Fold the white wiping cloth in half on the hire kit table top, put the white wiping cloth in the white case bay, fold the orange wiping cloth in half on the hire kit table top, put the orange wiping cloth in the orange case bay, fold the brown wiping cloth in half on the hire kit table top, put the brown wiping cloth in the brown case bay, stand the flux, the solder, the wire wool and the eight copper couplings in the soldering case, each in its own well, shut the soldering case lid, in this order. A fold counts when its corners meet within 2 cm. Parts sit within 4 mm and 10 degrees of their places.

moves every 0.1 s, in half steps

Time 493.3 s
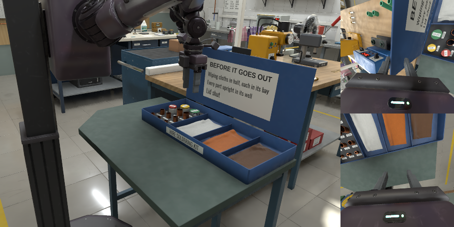C522 R521573488499600500549500413053e519484416 L536557608547581535435559451039e433483600

L466502477
L458504471501500498500
L453506469501500498500
L451506468501498498500
L454510467501498498500
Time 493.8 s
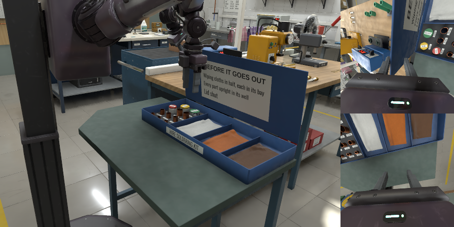C522 R521573488499600500549501413053e519484416 L525558600549579537437561452038e426482603

L455512468503500499500e485496504
L455514468503500499500e488496503
L454516467501500498500e488502506
L456520466501500498500e493504506
L458520467e496504505
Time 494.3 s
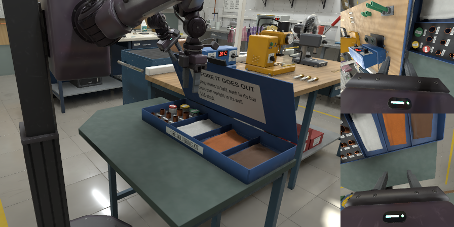C522 R521573488499600500549500413053e519484416 L513563591550578538438563453038e422482604

L459522470501500498500e499504502
L461524470502500496500
L461526470
L460530472503500499500
L464532474503500499500
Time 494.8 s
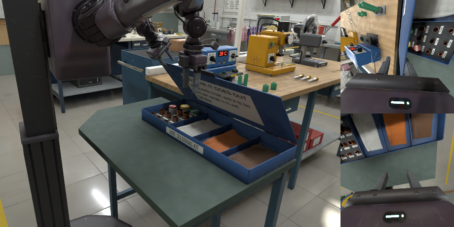C522 R521573488499600500549500413053e519484416 L502571583551576539439565454039e422484605

L465532475501500498500
L466532473501500498500
L466534473e531508490
L467540476503500499500e536510490
L468542478502500496500e536516490
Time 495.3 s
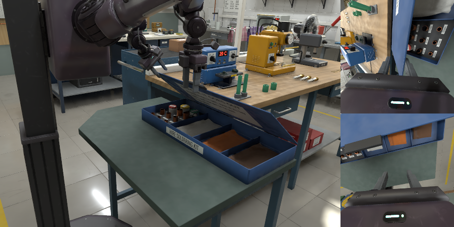C522 R521573488499600500549500413053e519484416 L494582576553575540440567455039e429487604

L469544477502500496500
L471544477
L474546481
L474546485503500499500
L476548484504500497500
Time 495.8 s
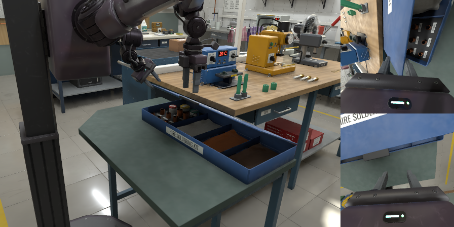C522 R521573487499600500549500413053e519484416 L487595571554573542442568456039e441495600

L481550484
L484548486501500498500
L486548487e534542480
L485550489501500498500e530540479
L486548491502500496500
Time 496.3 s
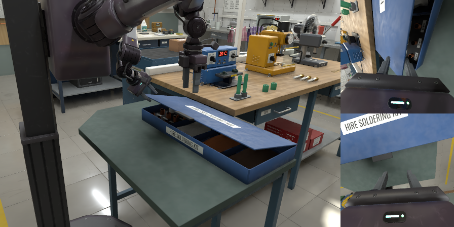C522 R521573488499600500549500413053e519484416 L483609568556571542443570457039e452507594

L489538495
L493526497
L495512497
hold
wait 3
L496500498
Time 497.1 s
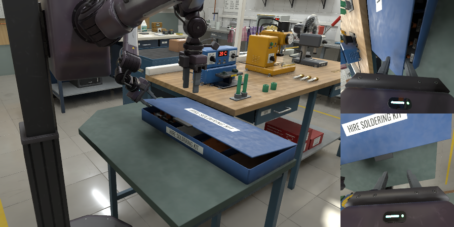C522 R521573487499600500549501413053e519484416 L482615568556571543444570457039e454514593

L495504497
L493508497
L491508496
L493508497
L495506497
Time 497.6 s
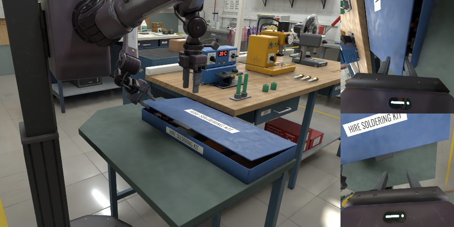C522 R521573488499600500549501413053e519484416 L481617567556571543444570457039e454516592

L494506495
L494508495
L494506495
L493504497
L491502496e504502491
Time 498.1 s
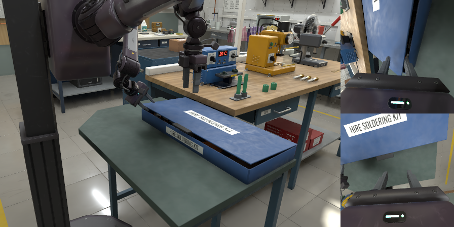C522 R521573488499600500549501413053e519484416 L480620567556571543444570457039e454519592

L491502496
L494504495
L495502496
L495500496
L495500496
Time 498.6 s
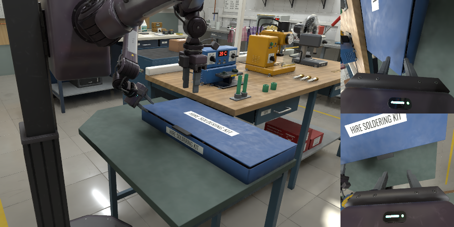C522 R521573488499600500549501413053e519484416 L479621566556571543443570457039e455521591

L494500495
L494500495
L495500497
L495500497
L495500497
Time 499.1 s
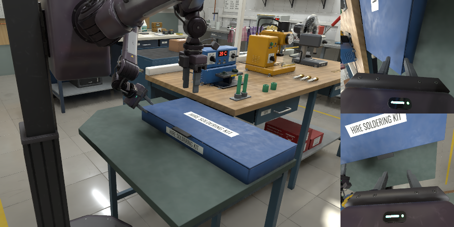C522 R521573487499600500549501413053e519484416 L479622565556571543443570457039e455523590

L494500495
L494502495
hold
L495502497
L494502495
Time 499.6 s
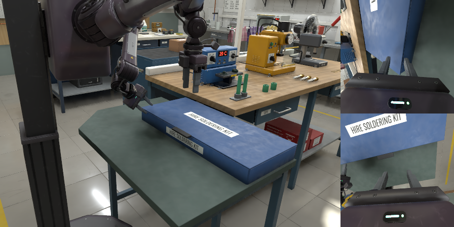C522 R521573487499600500549501413053e519484416 L478622565556571543443570457038e455524590

hold
L495500497
hold
L496498498
hold
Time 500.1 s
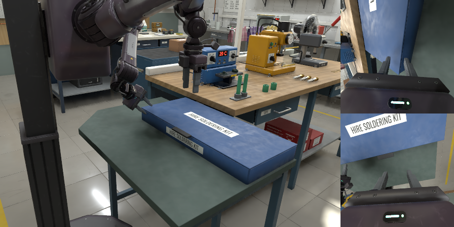C522 R521573487499600500549501413053e519484416 L478623564556571543444570457038e455526590

L492492494500500500522e518488484
L485482490498500504500e541460455
L480468486497500505500e543442456
L476456484494500508500e524426474
L478452485492500512500e502416496
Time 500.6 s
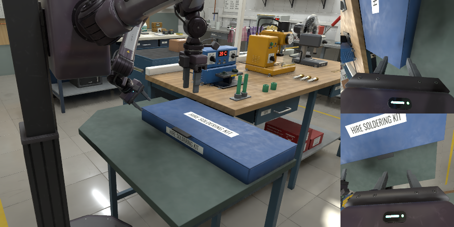C522 R521573487499600500549501413053e519484416 L474615561553575540440566455059e462515582

L481452489490500515500e474416527
L486450491489500515500e454422545
L487452494488500516500e434434560
L487454494487500518500e419444568
L490456493485500517500e417454558
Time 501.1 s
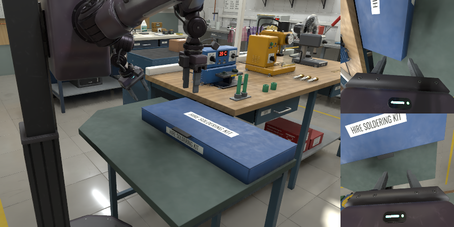C522 R521573488499600500549501413053e519484416 L471602560540587531431550448060e449495593

L490456493484500519500
L489456495483500521500
L487458494483500523500
L489462495483500523500
L490468498485498522500
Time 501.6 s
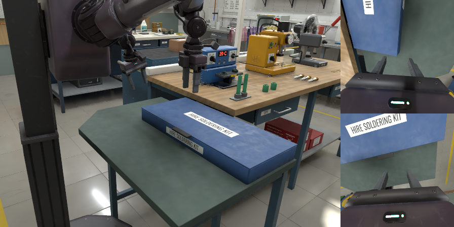C522 R521573488499600500549501413053e519484416 L468591558521597516423526442060e428486604

L492476498487498518500
L495484497492500512500
hold
L498498499500500500500
hold
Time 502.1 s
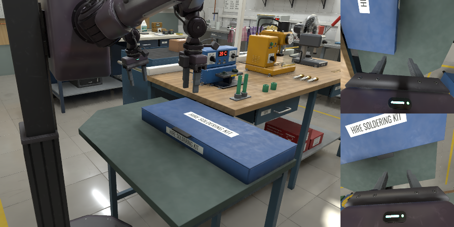C522 R521573488499600500549501413053e519484416 L467588558514598511421518441060e423485605

hold
hold
hold
hold
hold
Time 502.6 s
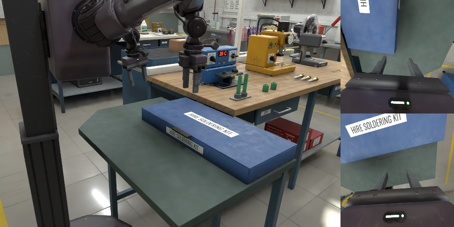C522 R521573488499600500549500413053e519484416 L467588558514598511421518441060e423485605

done
